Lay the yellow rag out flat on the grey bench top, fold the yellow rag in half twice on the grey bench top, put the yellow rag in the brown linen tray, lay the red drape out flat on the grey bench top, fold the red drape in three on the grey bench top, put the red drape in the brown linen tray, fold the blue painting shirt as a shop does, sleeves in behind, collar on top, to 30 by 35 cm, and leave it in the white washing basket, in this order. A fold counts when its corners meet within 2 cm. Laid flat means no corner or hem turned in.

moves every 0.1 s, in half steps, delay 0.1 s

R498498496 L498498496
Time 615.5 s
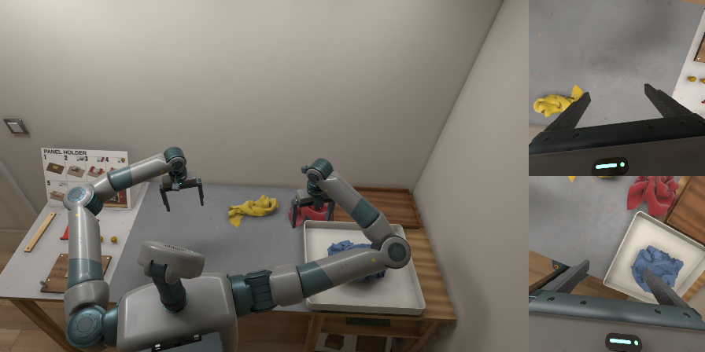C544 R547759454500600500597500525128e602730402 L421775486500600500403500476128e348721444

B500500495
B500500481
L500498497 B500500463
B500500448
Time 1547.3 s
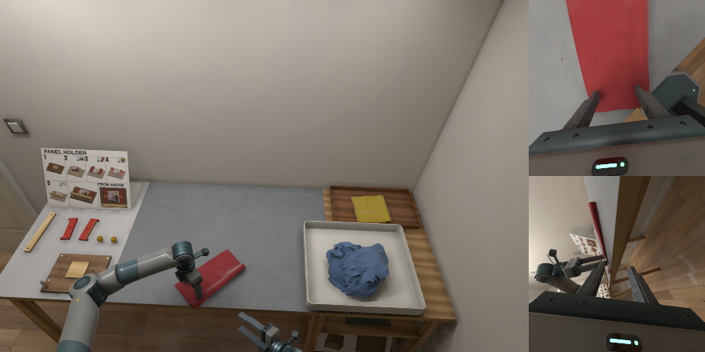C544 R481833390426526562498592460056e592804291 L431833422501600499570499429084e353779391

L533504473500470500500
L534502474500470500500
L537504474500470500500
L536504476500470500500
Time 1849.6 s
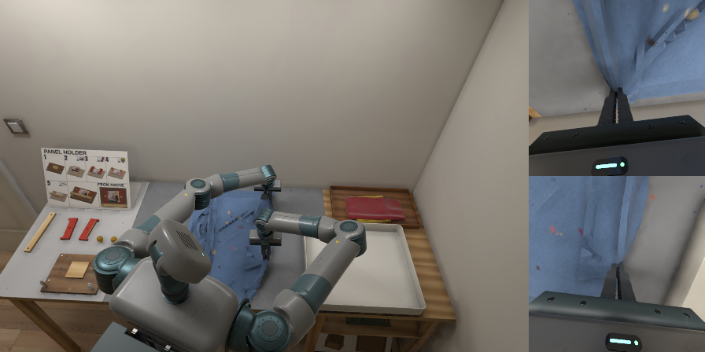C544 R506824456505600499600495495005e571728415 L509825546507594534400506506005e435743476

R473462497499500489500 L475468501498502487500
R471462496499500489500 L473468500498502487500
R466466496498500490500 L470470497499502489500
R463470499498500490500 L469472496499502489500
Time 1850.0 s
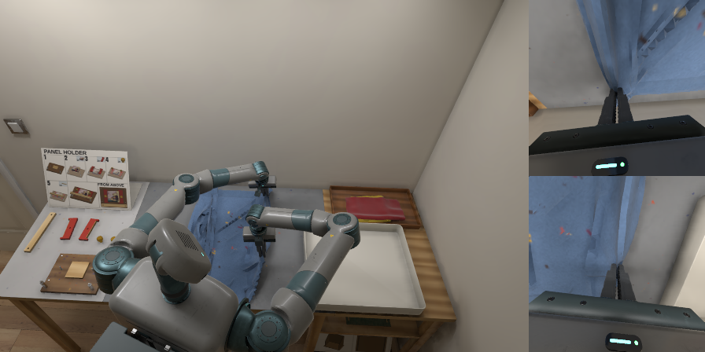C544 R501818456511599499599489495005e566724420 L505820547514593534401512507005e423741481

R459474501500500492500 L466476496498502490500
R457478499500500492500 L463480499498502490500
R459482498500500492500 L462482500498502490500
R459484498500500492500 L462484500501502490500
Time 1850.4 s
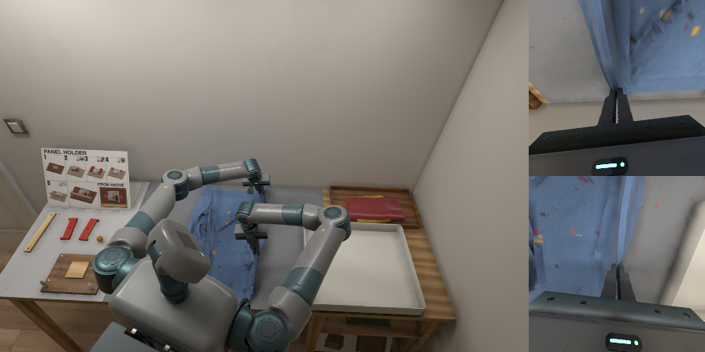C544 R495815456516599499599484495005e558722424 L500817547520592533402518509005e413740483

R456486498500500492500 L462488500501502490500
R455490499501500490500 L462492500500502492500
R453492498500500492500 L462496500498502490500
R453496498500500492500 L462498500498502490500
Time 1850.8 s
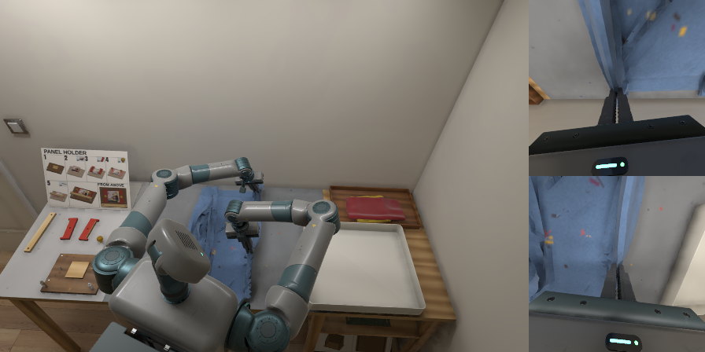C544 R487813456520598499598479495005e549721429 L494815548525591533403523510005e403740484

R456500498500500492500 L462500500501502490500
R456504498500500492500 L463500499501502490500
R456506498500500492500 L463502499501502490500
R456508498501500490500 L462506498499502489500
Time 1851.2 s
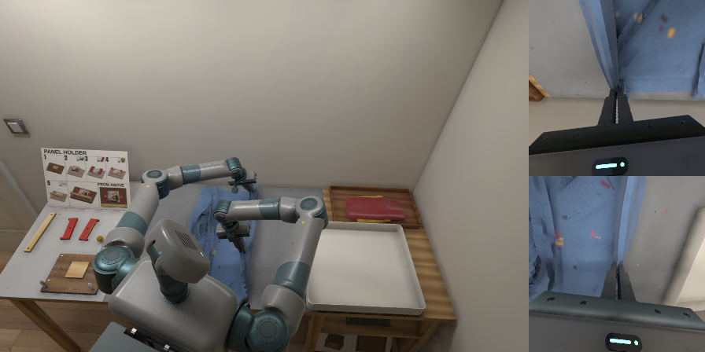C544 R480814456525597498597475495005e540722433 L487816548530590532405528510005e393742484

R459512498501500490500 L464508497499502489500
R460518499501500490500 L464512497499502489500
R463522499500500492500 L469514499499502489500
R464526497500500492500 L472518499499502489500
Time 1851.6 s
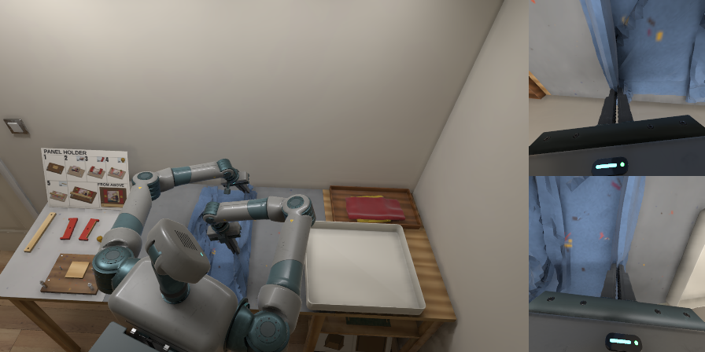C544 R473816457531595498595469495005e530724436 L481818548536588531407534511005e385744484

R467528497499500489500 L476522500499502489500
R473532497499500489500 L479522500501502487500
R479534500499500489500 L482528499501502487500
R484534499499500489500 L486530498501502487500
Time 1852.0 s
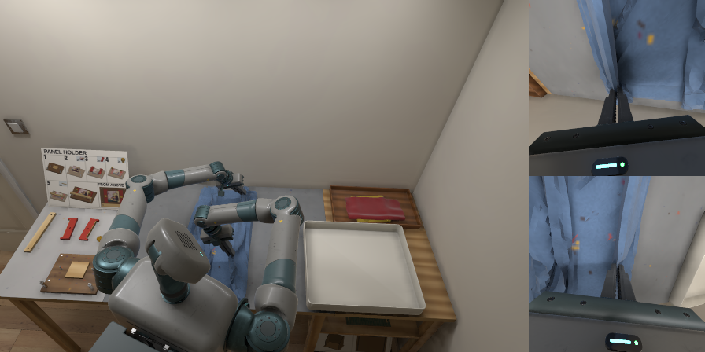C544 R468822457536593497593464495005e520728437 L478822548542585531409540512005e379748482

R490530499501500490500 L490526499501502490500
R494522497 L494520497500502492500
hold
R500504497 L501504496
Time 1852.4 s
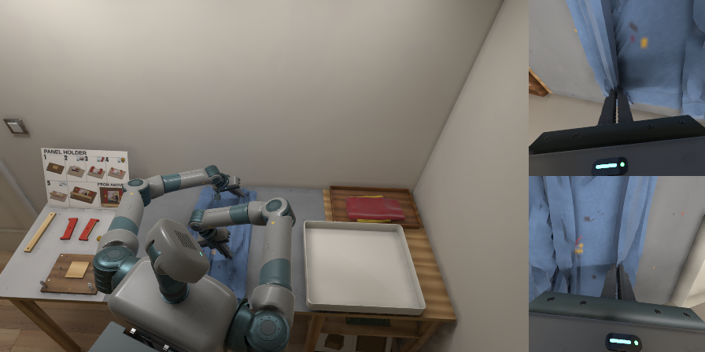C544 R467826457540592497591460495005e515730438 L476826548546583530411545513005e376751481

hold
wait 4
R503498497 L503498497
L504498498
hold
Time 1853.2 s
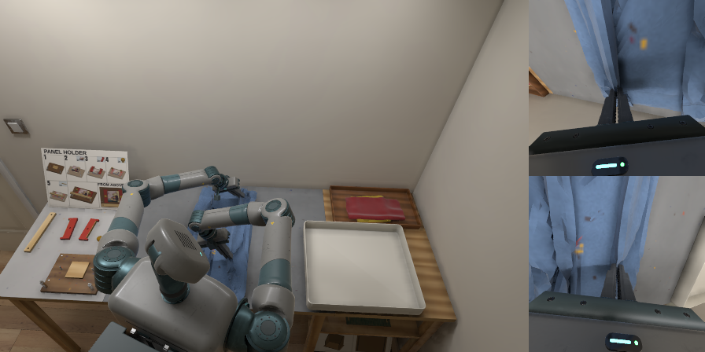C544 R467826457540592498591460495005e515731438 L476827548547583530412545513005e376751480

hold
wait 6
R499498499 L498496496
R494498497 L494496497501498501500
R491500498499498499500 L490498496
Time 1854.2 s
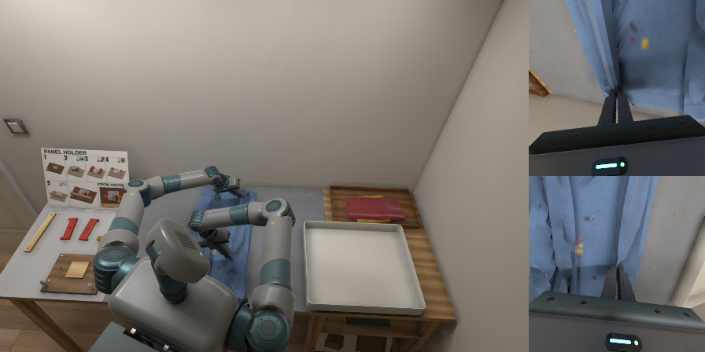C544 R467826457540592498591460495005e515731438 L476827548547583530412545513005e376751480

R489502498 L489498498
R489504498 L487500499
R489504498501500499500 L487500499
R489506498 L489504498
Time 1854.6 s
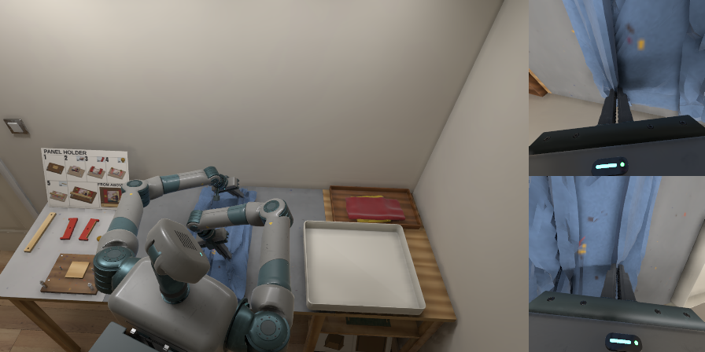C544 R465827457541591497591459496005e512732438 L474827549546583531411545513005e375751480

R490508499 L493506496
R493510499 L496506496
R496510499 L497506497
R499508499 L499504499
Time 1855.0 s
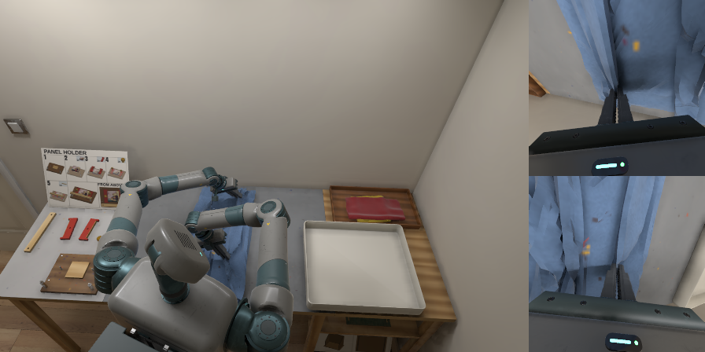C544 R463828457541591498591459496005e511733438 L473828548546583531411545513005e374752480

hold
hold
hold
R500498497
R500498497500500500523 L503498497501500501523
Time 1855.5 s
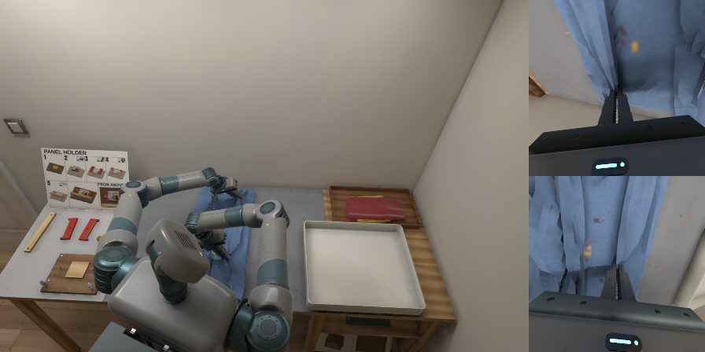C544 R463829458541591498591459496005e510733438 L473829549546583531411545513005e374752480

hold
hold
hold
hold
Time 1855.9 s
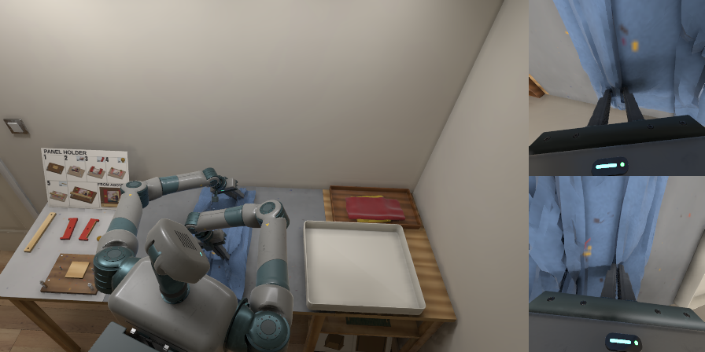C544 R463829458541591498591459496019e510733438 L473829549546583531411544513028e374752480

hold
hold
L500498497
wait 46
R496494499500500506512 L496490496500498503512
R491488498502500510500 L490484493499498507500
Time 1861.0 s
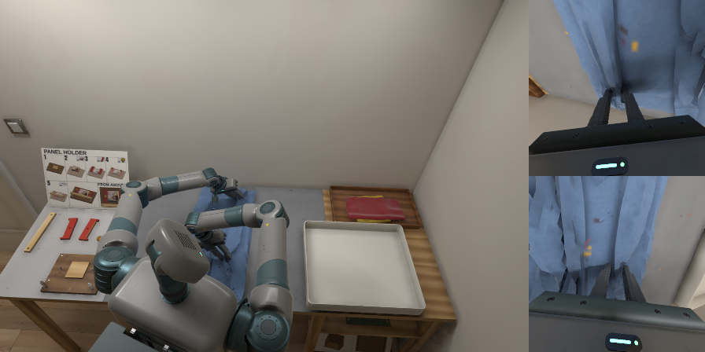C544 R463829458541591498591459496028e510733438 L473829549546583531411544513028e374752480

R486478498502500515500 L484474494499498513500
R484468497502500521500 L481466494499498518500
R486462498501500525500 L480460492500496521500
R486460501501500528500 L478458491500496524500
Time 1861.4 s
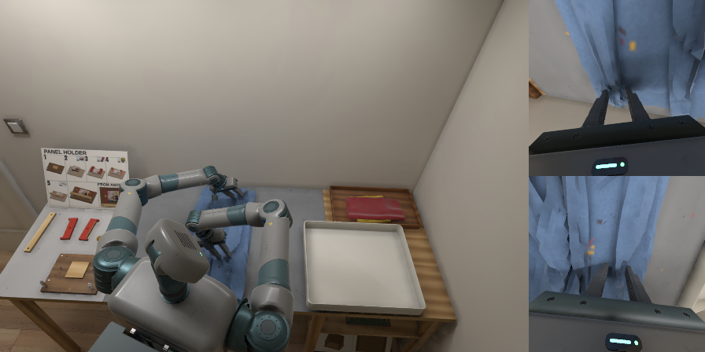C544 R461827458535594499594465495040e514732438 L471826548541586531409539512040e374749481

R493458502501500528500 L478454491501496525500
R496456502501500528500 L476452491501496525500
R501450501501500528500 L475450483500496527500
R507446501500500527500 L472448477500494527500
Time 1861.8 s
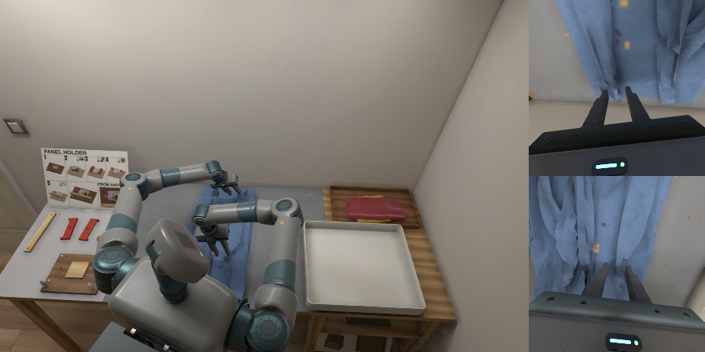C544 R459820458518598500598482495040e527728436 L467818547527591532404525510040e376741483

R513444501501500525500 L475444471501494525500
R517446502501500523500 L476446470501496523500
R517456499501500517500 L480456474499498518500
R515468498499500513500 L485468481499498513500
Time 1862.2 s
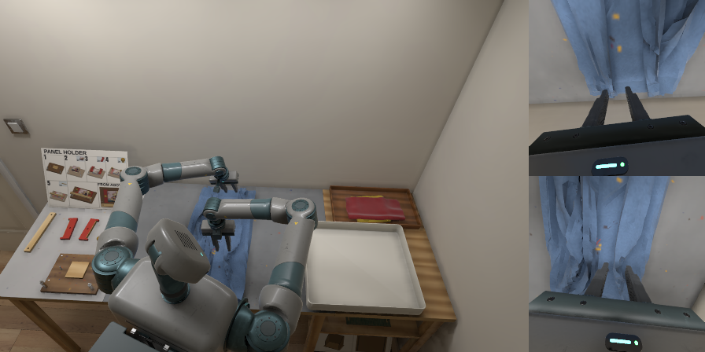C544 R461811459504600500600496495040e539725433 L462810543513593534401512507040e377734484

R508480497
hold
hold
hold
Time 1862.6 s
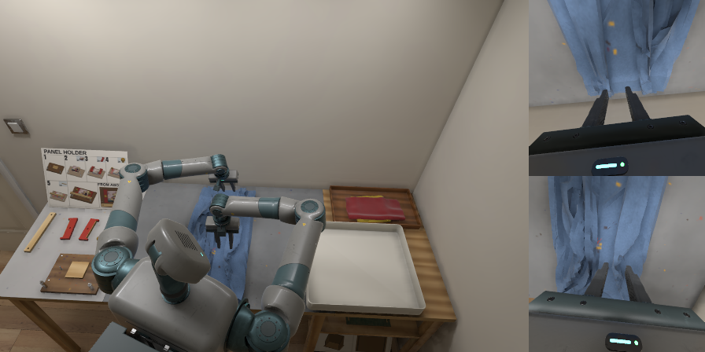C544 R462808459500600500600500495040e542725432 L461808542509594533400508506040e377733484

B499500500
B493499505
L501496496 B483497514
B470494524
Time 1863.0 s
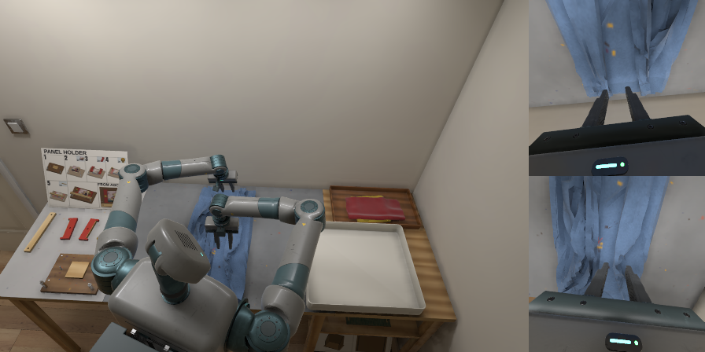C544 R460808457499600499600501497040e539725431 L457808539508594533400507504040e374733480

B459491533
B449489540
B442488546
B439486549
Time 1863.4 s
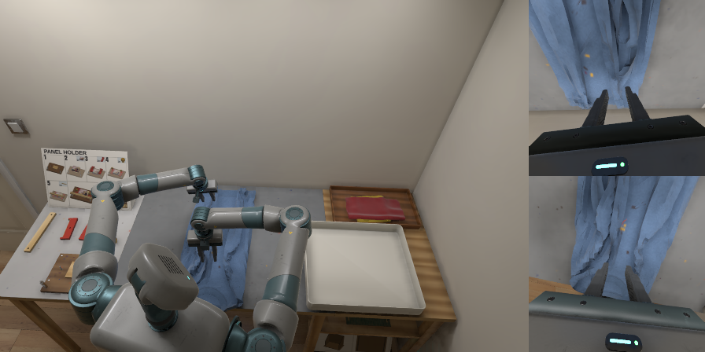C544 R442808436500600500600500509040e524724420 L429807518505594534401508493040e354733450

B438486551
B439486550
B443487546
B450489541
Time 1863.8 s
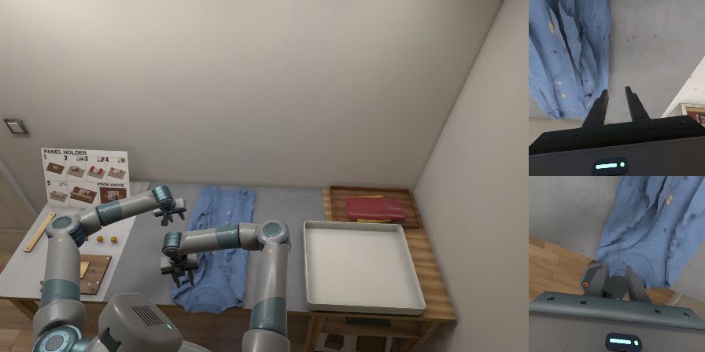C544 R425808412500600500598500522040e511725409 L402807491500594534402508480040e339733419

B458491534
B469494525
B482497516
hold
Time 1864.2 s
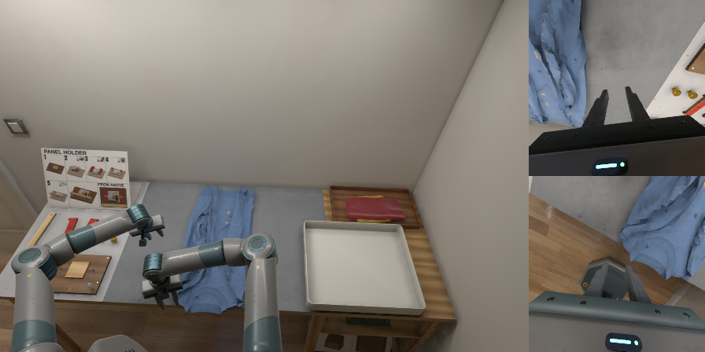C544 R415808392500600500595500531040e499725396 L385807469497594535405508471040e327733387

hold
hold
hold
L501490490501500501500
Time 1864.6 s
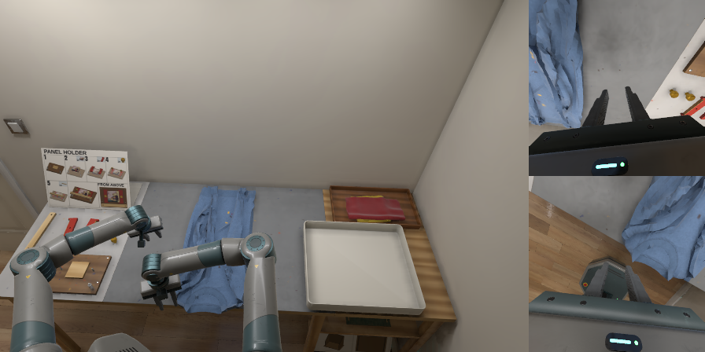C544 R415808394500600499595500531040e499725396 L384808471497594534405508471040e327733387

L501494493
hold
hold
hold
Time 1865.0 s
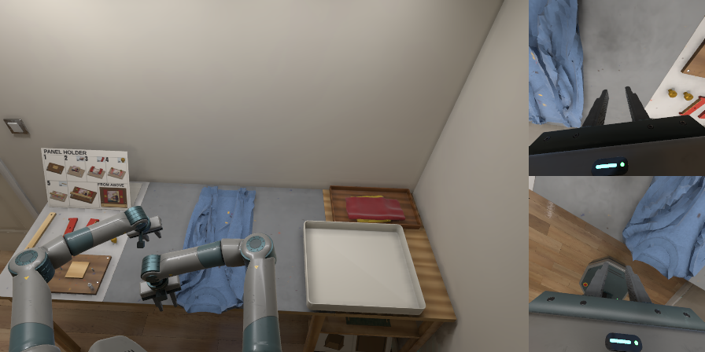C544 R415808393500600500595500531040e499724396 L384807470497594535405507471040e327733387

hold
hold
R508496497501506501518 L502494489501494496518
R517496494503512503500 L505492480502488491500
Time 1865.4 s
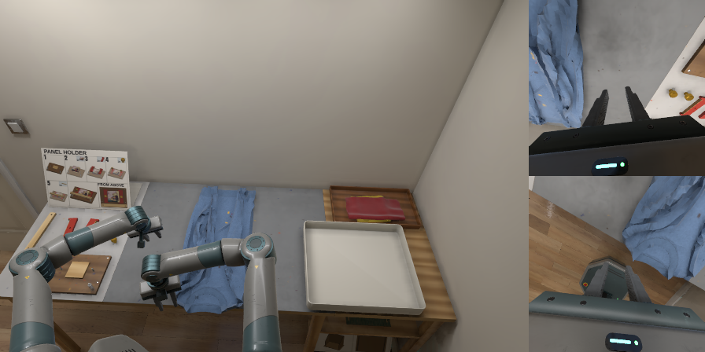C544 R415808393500600500595500530044e499725396 L385808470497594535405508470048e326733387

R528498490505522507500 L508488464503480484500
R538498485505530510500 L509484451503472479500
R545498484506534511500 L513484441504468474500
R547496484506536511500 L511486437504466471500
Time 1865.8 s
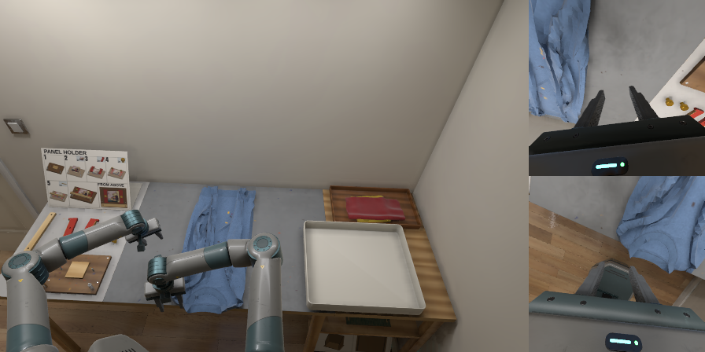C544 R420808392495600503599504516058e507725396 L385806463502593536411518458058e320734383

R547498486506536514500 L514488434504466469500
R549500491508538515500 L512488436503466467500
R552500490508538518500 L514488434503468467500
R552500488507538520500 L515488433501470466500
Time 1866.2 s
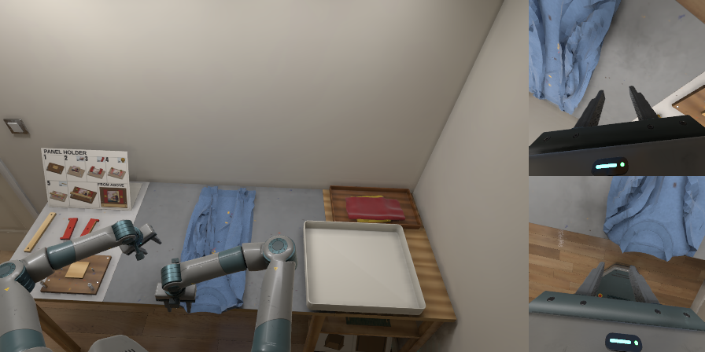C544 R427808390490599508599511498058e515726395 L387804454509591539423532444058e314736378

R552500488508538521500 L519488431501472466500
R550500489507538522500 L522490431501474466500
R549500491508538524500 L525494428503478464500
R549496493508538527500 L525496428504482466500
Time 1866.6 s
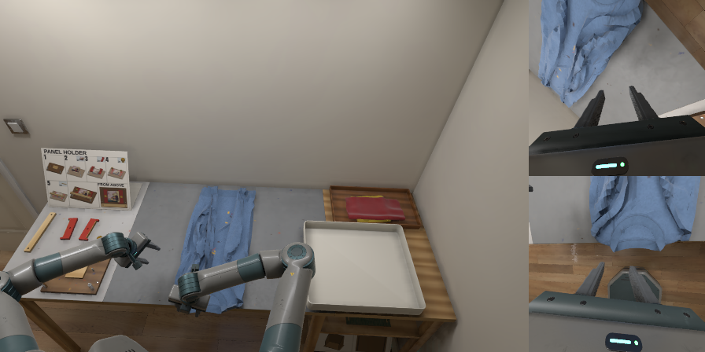C544 R436808388479596517594525476058e533732390 L390803442522588543443547433058e304740368

R546496494508536529500 L528498428504488469500
R545496495508534529500 L529498429506494470500
R541498494510532531500 L532500432507500471500
R539498495510530533500 L535502435510504471500
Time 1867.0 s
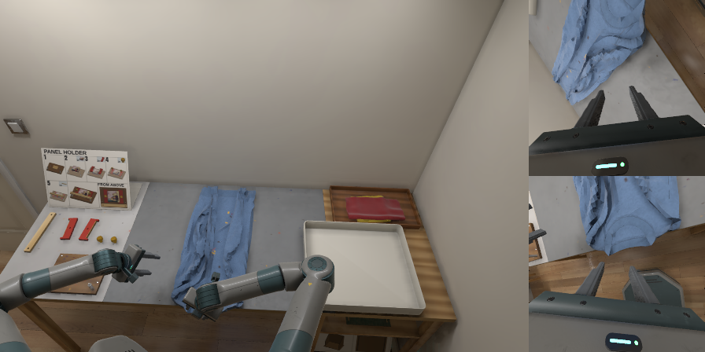C544 R442808388469592525584539461058e544737385 L394803432532582547455557431058e299743361

R534498496512528535500e589558432 L538504434511506473500e469522448
R531500499513526536500 L541504437513506471500
R531500499513524536500 L541502440513506471500
R531502499513524539500 L541502443513506471500
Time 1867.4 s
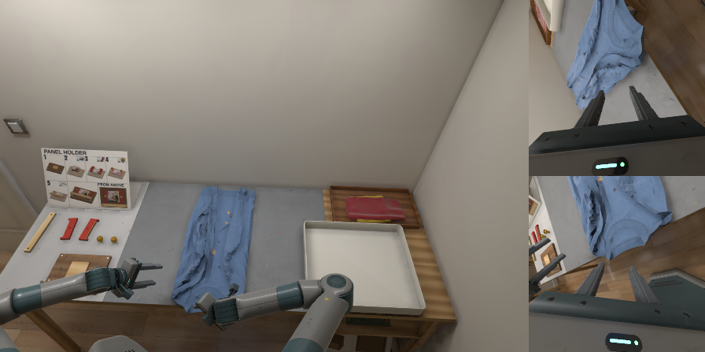C544 R448808387456581538565558452058e562749371 L400804421547572551464569437058e292748350

R530502497513522539500 L544502445513506471500
R525502499513518539500 L544502448514506472500
R520502499512514535500e561578391 L540502456513506477500
R518502498510510528500e548590384 L532504464510506480500
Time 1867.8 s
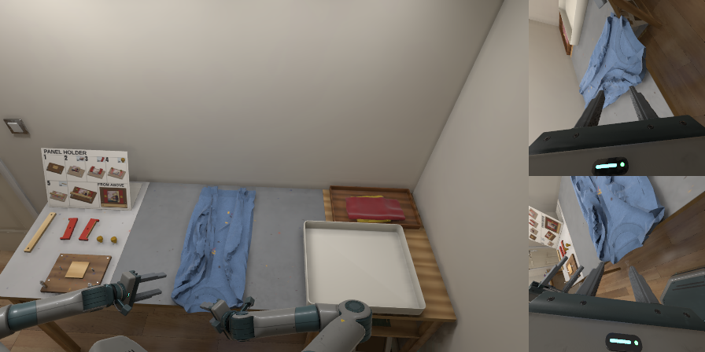C544 R452808387446569548548572450058e572758359 L406804414558561554472577443058e290753344

R515502498508508524500e531604377 L528504469509504484500
R517502499508508521500e519608369 L524506473508504485500
R516504501508508521500e509608362 L524506471508504485500
R520504502508510524500e503600357 L525508469509504484500e505548462
